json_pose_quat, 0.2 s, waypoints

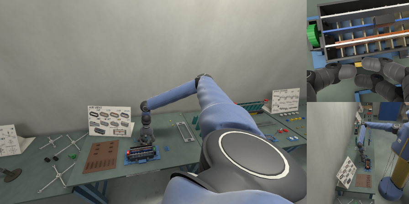R 546 -348 46, -19 18 -97, 70 72 0, 1, tips 0 -14 159, 15 15 161, -15 5 157. Base. Camera 123 -66 877, 61 -52 -60, -65 -76 0
{"arm": {"position": [0.546, -0.348, 0.046], "rotation": [0.123, -0.372, -0.919, -0.048], "gripper": 0.001, "thumb": [0.000, -0.014, 0.159], "index": [0.015, 0.015, 0.161], "middle": [-0.015, 0.005, 0.157]}, "base": [0.000, 0.000, 0.000]}

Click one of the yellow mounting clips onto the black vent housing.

{"arm": {"position": [0.545, -0.349, 0.040], "rotation": [0.122, -0.372, -0.919, -0.048], "gripper": 0.000, "thumb": [0.000, -0.008, 0.155], "index": [0.015, 0.005, 0.155]}}
